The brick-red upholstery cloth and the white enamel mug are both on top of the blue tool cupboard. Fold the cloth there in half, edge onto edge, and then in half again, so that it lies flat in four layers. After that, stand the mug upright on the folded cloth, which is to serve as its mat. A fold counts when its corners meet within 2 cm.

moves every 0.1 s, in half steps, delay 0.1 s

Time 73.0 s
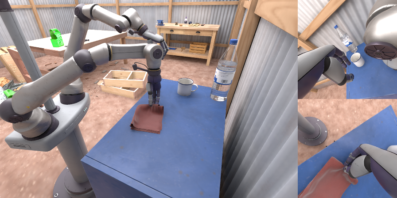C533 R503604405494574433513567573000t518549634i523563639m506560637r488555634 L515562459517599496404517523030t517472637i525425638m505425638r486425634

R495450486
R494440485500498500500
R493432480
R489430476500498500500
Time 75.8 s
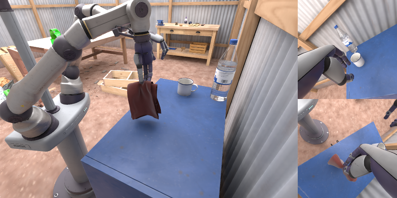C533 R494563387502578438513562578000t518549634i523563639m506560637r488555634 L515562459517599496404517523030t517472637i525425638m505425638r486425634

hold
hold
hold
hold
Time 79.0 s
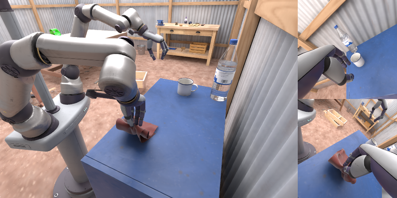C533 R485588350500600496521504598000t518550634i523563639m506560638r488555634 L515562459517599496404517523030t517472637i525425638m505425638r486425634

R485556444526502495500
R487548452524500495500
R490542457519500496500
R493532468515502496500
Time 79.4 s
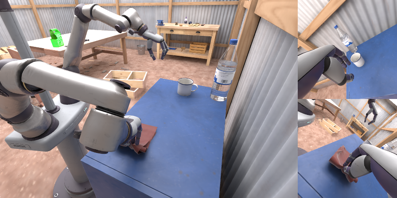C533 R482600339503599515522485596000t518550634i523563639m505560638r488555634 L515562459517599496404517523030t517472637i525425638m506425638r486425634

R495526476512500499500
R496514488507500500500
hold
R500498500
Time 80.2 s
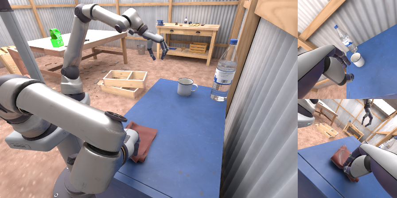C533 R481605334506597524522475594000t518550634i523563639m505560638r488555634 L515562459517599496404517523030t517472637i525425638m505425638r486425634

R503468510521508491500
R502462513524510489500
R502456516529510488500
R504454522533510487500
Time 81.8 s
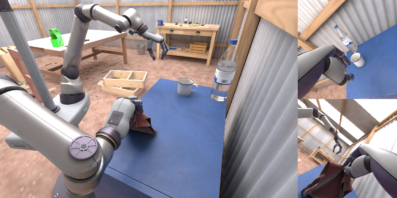C533 R487575354534556576518417553000t518550634i523563639m505560638r488555634 L515562459517599496404517523030t517472637i525425638m505425638r486425634

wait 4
R496500485506500498500
R491500472510500497500
R489500466512500496500
R491500472514500495500
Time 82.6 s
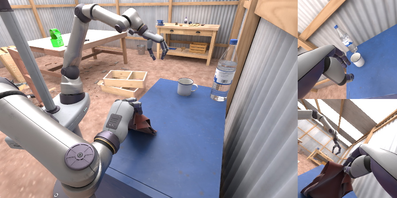C533 R486575351535553578517415550000t518550634i523563639m505560638r488555634 L515562459517599496404517523030t517472637i525425638m505425638r486425634

R496502481
R498500494
hold
hold
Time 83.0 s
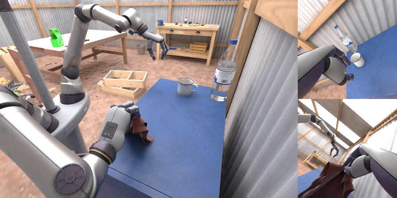C533 R485574347536547581515412545000t518550634i523563639m505560638r488555634 L515562459517599496404517523030t517472637i525425638m505425638r486425634

hold
hold
hold
hold
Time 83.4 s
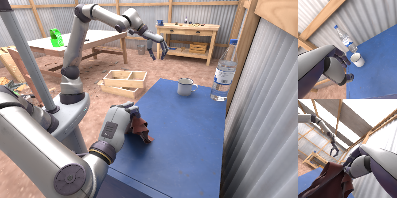C533 R485574347536547581515412545000t518550634i523563639m505560638r488555634 L515562459517599496404517523030t517472637i525425638m505425638r486425634

R502496499493500500500
R502492499484500502500
R502488499477500503500
R503486498472500503500
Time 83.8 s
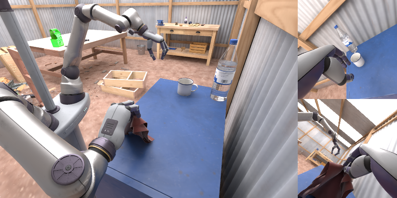C533 R485574347535553577516416551000t518550634i523563639m506560638r488555634 L515562459517599496404517523030t517472637i525425638m505425638r486425634

R504484499468500504500
R504482499466500505500
R504484499466500505500
R504484499464500505500
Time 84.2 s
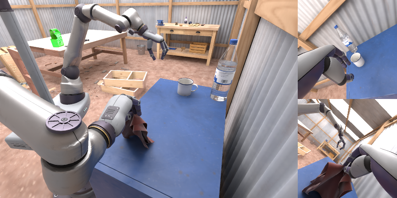C533 R486571346533571562518431570000t518550634i523563639m506560638r488555634 L515562459517599496404517523030t517472637i525425638m506425638r486425634

R504484499464500505500
R504484499465500504500
R504486499465500504500
R504488499465500504500
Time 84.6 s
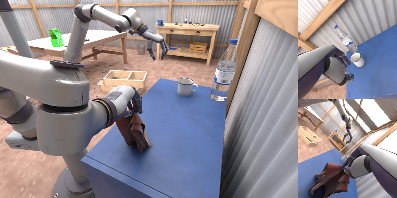C533 R487568345530586541520452585000t518550634i523563639m506560638r488555634 L515562459517599496404517523030t517472637i525425638m506425638r486425634

R504488499465500504500
R504490499464500505500
R504490499464500505500
R506490498465500504500
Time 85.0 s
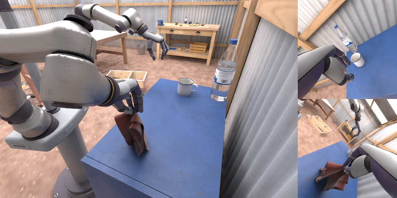C533 R488567343527595517521477595000t518550634i523563639m505560637r488555634 L515562459517599496404517523030t517472637i525425638m506425638r486425634

R506490498467498503500
R506492498466494501500
R506494498466490501500
R506496498466490501500
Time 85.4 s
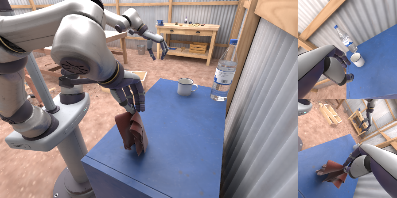C533 R489565342526596493518502598000t518550634i523563639m505559637r488555634 L515562459517599496404517523030t517472637i525425638m506425638r486425634

R506496498466490501500
R503496498466490501500
R505498496466490501500
R505496496466490501500
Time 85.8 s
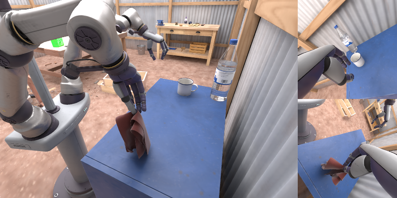C533 R490564340527592471511527596000t518550634i523563639m505559637r488555634 L515562459517599496404517523030t517472637i525425638m505425638r486425634

R505498496466490501500
R505500496466488501500
R506500495466488501500
R506500495467490500500
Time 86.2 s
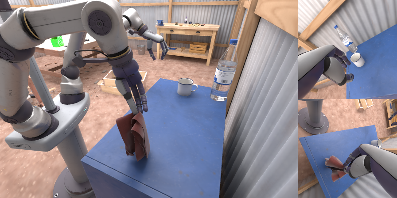C533 R491563338530582451503550586000t518550634i523563639m506559637r488555634 L515562459517599496404517523030t517472637i525425638m506425638r486425634

R504500495470492500500
R502500496476492501500
R503500498481494502500
R503500498486496501500
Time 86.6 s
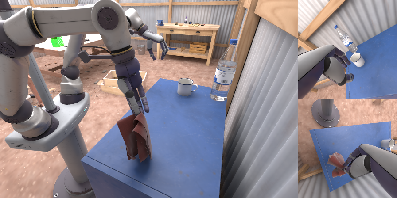C533 R492563337533571438497567574000t518550634i523563639m506559637r488555634 L515562459517599496404517523030t517472637i525425638m506425638r486425634

R502500499492496499500
hold
R498500501500500500500
hold
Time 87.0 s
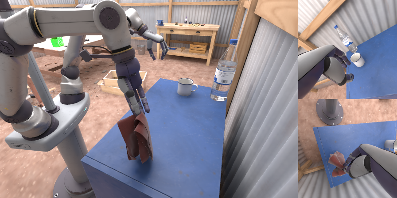C533 R492563336535567434496571571000t518550634i523563639m505559637r488555634 L515562459517599496404517523030t517472637i525425638m506425638r486425634

hold
hold
hold
hold
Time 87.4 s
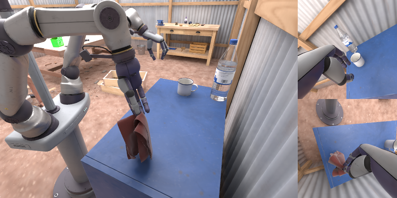C533 R492563336534567435496571571000t518550634i523563639m505559637r488555634 L515562459517599496404517523030t517472637i525425638m505425638r486425634

hold
hold
hold
hold
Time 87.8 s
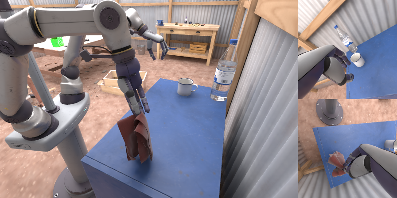C533 R492563336534567435496571571000t518550634i523563639m506559637r488555634 L515562459517599496404517523030t517472637i525425638m506425638r486425634

hold
hold
hold
hold
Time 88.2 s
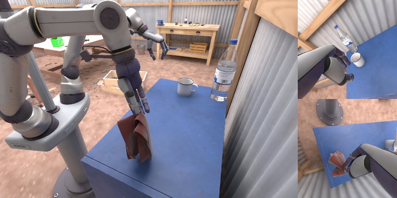C533 R492563336534567435496571571000t518550634i523563639m505559637r488555634 L515562459517599496404517523030t517472637i525425638m506425638r486425634

hold
hold
hold
R501512512497502500500
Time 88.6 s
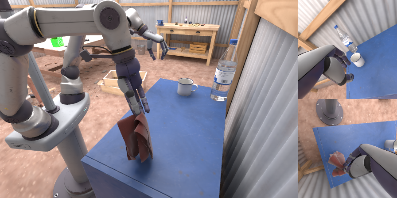C533 R492563336534567435496571571000t518550634i523563639m505559637r488555634 L515562459517599496404517523030t517472637i525425638m505425638r486425634

R502524526494502502500
R502534539490502503500
R502540549488504504500
R503542560482508506500
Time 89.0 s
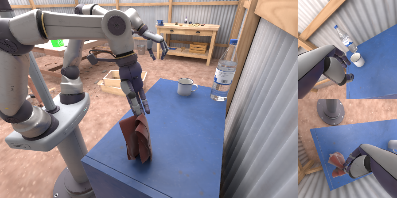C533 R492568342532564430497574567000t518550634i523563639m506559637r488555634 L515562459517599496404517523030t517472637i525425638m506425638r486425634

R504544565475512507500
R504544568472512506500
R505544566472512506500
R506544568469512506500
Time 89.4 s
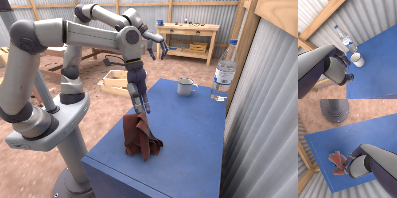C533 R493577356523551417498585552000t518550634i523563639m506559637r488555634 L515562459517599496404517523030t517472637i525425638m505425638r486425634

R505546569468512504500
R504546565470512503500
R504546562470512503500
R503542553474510502500
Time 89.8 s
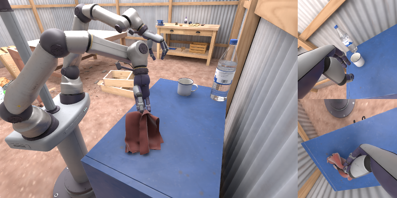C533 R493587370513531406499595531000t518550634i523563639m505559637r488555634 L515562459517599496404517523030t517472637i525425638m505425638r486425634

R503536543478510501500
R503528533481508502500
R501522524487506502500
R500512513493504500500
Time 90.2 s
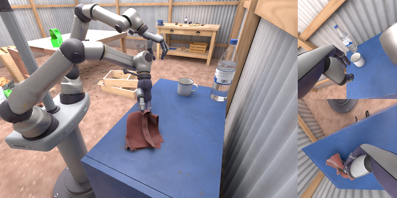C533 R493593378506516401499599516000t518550634i523563639m506559637r488555634 L515562459517599496404517523030t517472637i525425638m506425638r486425634

hold
hold
hold
R500500500
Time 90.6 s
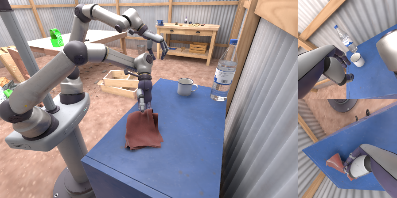C533 R493594379505514401499599514000t518550634i523563639m505559637r488555634 L515562459517599496404517523030t517472637i525425638m505425638r486425634

hold
hold
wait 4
Rr500502500
Rr499506500
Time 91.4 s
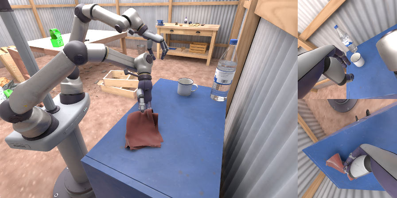C533 R493594379505514401499599514000t518550634i523563639m505559637r488555634 L515562459517599496404517523030t517472637i525425638m505425638r486425634

hold
Rr499506500
Rr499506499
Rr499506499
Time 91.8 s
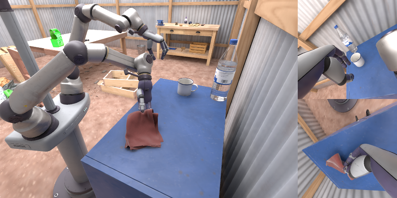C533 R493594379505514401499599514000t518550634i523563639m505559637r487562634 L515562459517599496404517523030t517472637i525425638m506425638r486425634

Rr499507500
Rr499508501
Rr499507501
hold
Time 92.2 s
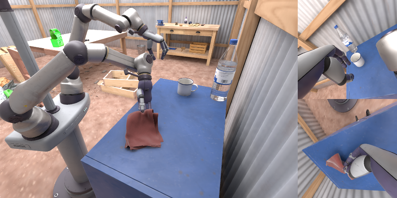C533 R493594379505514401499599514000t518550634i523563639m505559637r486571634 L515562459517599496404517523030t517472637i525425638m506425638r486425634

hold
R502484489503500500500
R503468478506500501500
R505454466510500500500
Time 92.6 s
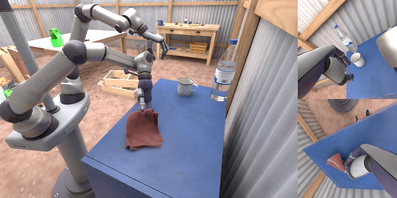C533 R494592377505515401499599515000t518550634i523563639m506559637r486574634 L515562459517599496404517523030t517472637i525425638m505425638r486425634

R504446459513500500500
R505436451516500501500
R506434448516500501500
R507436442516500501500
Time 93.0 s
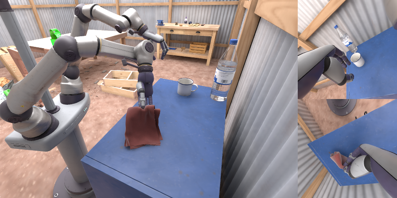C533 R495580368505526403499597526000t518550634i523563639m505559637r486574634 L515562459517599496404517523030t517472637i525425638m505425638r486425634

R507444437516500501500
R508450428516502501500
R508460424516502501500
R508470431516500501500
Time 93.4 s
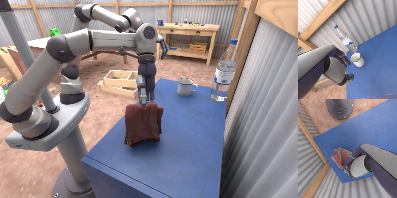C533 R496569354504537407498593537000t518550634i523563639m506559637r486574634 L515562459517599496404517523030t517472637i525425638m505425638r486425634

R507474442513500500500
R505480454508500501500
R503486465506500501500
R502492483503500500500
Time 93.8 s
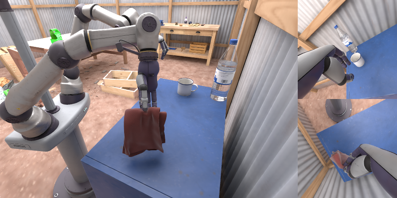C533 R498564343504546411498589546000t518550634i523563639m506559637r486574634 L515562459517599496404517523030t517472637i525425638m506425638r486425634

R501496494
R500500500500500500500
hold
R500500500
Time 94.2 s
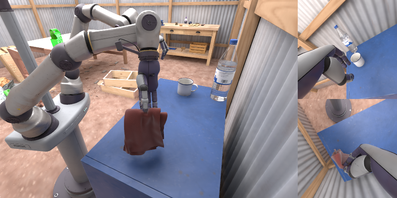C533 R498563341504547412498588547000t518550634i523563639m505559637r486574634 L515562459517599496404517523030t517472637i525425638m506425638r486425634

hold
hold
hold
hold
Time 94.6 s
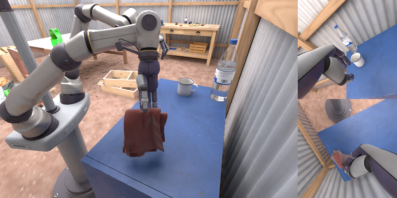C533 R498563341504547412498588547000t518550634i523563639m506559637r486574634 L515562459517599496404517523030t517472637i525425638m505425638r486425634

hold
hold
hold
hold
